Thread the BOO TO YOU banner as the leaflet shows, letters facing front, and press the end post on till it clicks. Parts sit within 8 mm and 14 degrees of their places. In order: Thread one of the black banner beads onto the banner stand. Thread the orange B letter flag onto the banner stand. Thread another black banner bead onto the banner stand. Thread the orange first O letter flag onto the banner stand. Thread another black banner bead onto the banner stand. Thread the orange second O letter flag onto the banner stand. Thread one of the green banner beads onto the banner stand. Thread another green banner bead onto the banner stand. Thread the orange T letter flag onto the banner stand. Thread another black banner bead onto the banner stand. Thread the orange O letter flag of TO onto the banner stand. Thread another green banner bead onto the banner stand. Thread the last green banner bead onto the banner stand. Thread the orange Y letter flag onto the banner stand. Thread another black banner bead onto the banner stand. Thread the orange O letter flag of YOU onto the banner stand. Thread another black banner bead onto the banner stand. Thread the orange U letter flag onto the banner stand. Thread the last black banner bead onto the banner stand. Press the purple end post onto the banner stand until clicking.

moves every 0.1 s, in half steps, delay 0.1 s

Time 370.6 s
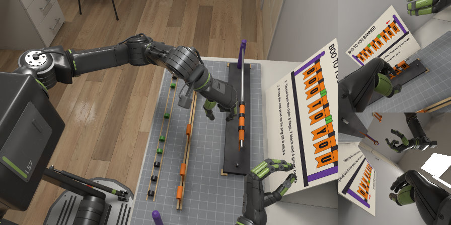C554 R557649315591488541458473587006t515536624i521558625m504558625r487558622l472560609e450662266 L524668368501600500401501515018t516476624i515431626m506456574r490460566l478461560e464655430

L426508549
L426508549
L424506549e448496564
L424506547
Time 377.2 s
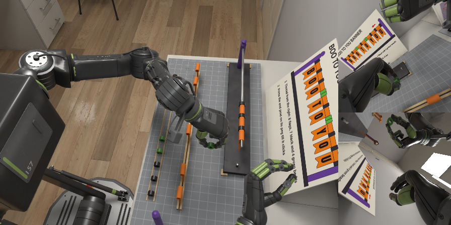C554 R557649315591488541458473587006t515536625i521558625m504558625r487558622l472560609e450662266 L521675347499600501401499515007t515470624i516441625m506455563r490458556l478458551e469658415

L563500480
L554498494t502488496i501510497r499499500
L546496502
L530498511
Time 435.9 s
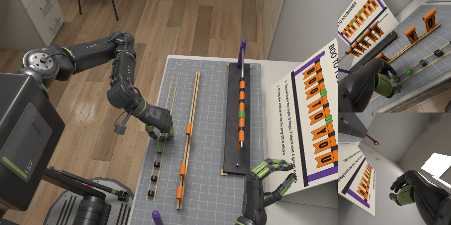C554 R557649315591489541458473587006t515536624i521558625m504558625r487558622l472560609e450662266 L480702372500600500401500515018t515476624i516430625m506457574r490460566l479461559e444668451

hold
L498498498
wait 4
L498496496
hold
hold
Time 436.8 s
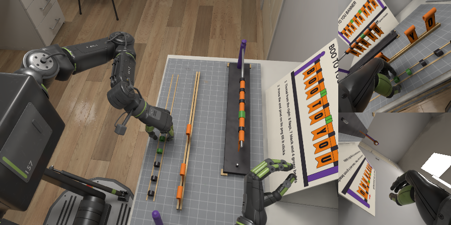C554 R557649315591489541458473587006t515536624i521558625m504558625r487558622l472560609e450662266 L480702372500600500401500515018t515476624i516430625m506457574r490460566l479461559e443668451

hold
Lt500496500i500504500
hold
Li500505500
Lt500497501i500505500
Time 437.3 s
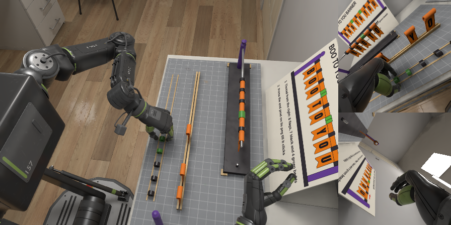C554 R557649315591489541458473587006t515536624i521558625m504558625r487558622l472560609e450662266 L480702372500600500401500515013t515473624i516434625m506457574r490460566l479461559e444668450

Li500505500
Lt500496500i500505500
Lt500494500i500505500
Lt500499500i500502500
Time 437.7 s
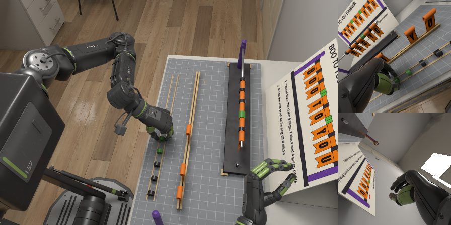C554 R557649315591489541458473587006t515536624i521558625m504558625r487558622l472560609e450662266 L480702372500600500401500515008t515470625i516439626m506456574r490460566l479461559e444668450

Lt500495498i501505498m500500499
Lt500491497i501509497m500500497r500500497l500499498
Lt501487496i502511496l501500497
Lt501488497m500500497r500500497l501500497
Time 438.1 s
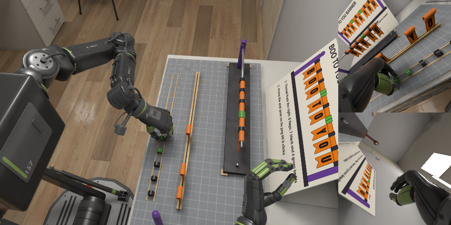C554 R557649315591489541458473587006t515536624i521558625m504558625r487558622l472560609e450662266 L480702372500600500401500515006t515469624i516440625m506456573r490460564l479461558e444668450

Li501511496m500500497r500500497l501500498
Lm500500497r500500497l500500498
Lm500500497r500500497l500500498
hold
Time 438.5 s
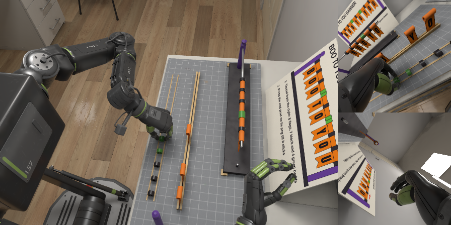C554 R557649315591489541458473587006t515536624i521558625m504558625r487558622l472560609e450662266 L480702372500600500401500515006t515469624i516441625m506456569r490460560l479461555e444668450

Lm500500497r500499497l500499498
hold
L498494500m500500497l500499498
L498486500m500500497r499499499
L496476500e508486500
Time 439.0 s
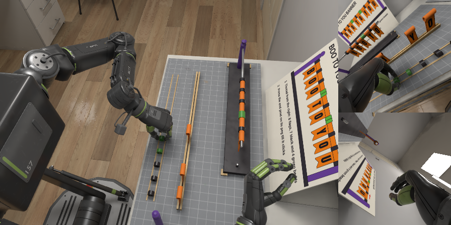C554 R557649315591489541458473587006t515536624i521558625m504558625r487558622l472560609e450662266 L480701372500600500401500515006t515469624i516440625m506456565r490459557l479460552e444668450

L496466500
L496458500m500499499r500499499l500499499
L498448498
L502440496
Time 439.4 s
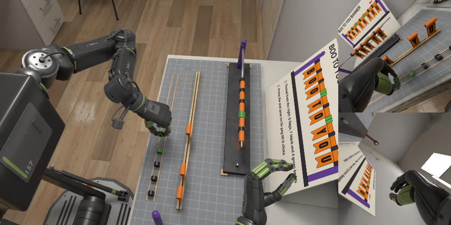C554 R557649315591489541458473587006t515536624i521558625m504558625r487558622l472560609e450662266 L480694372500600500401500515006t515469624i516440625m506455563r490458556l479459551e445665450

L512436490
L527432483
L543444472
L558466460
